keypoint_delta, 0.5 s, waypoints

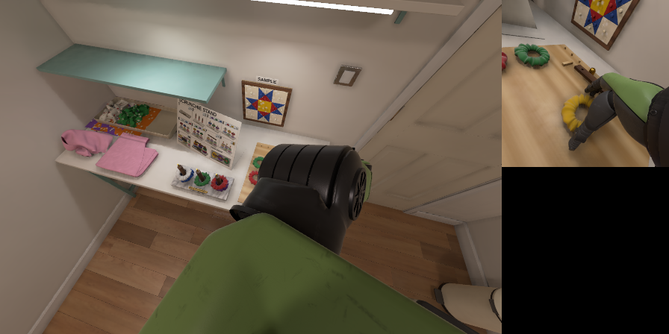R 263 852 466, -17 98 -4, -19 0 98, 96, tips 15 -12 123, 24 106 124, 7 107 126, -10 40 66. Base. Head -58 60. Camera 1640, 0 87 50, 100 0 0

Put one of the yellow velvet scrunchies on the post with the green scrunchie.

R500503500498500511503500488t500514502i500488501m500488500r500500500
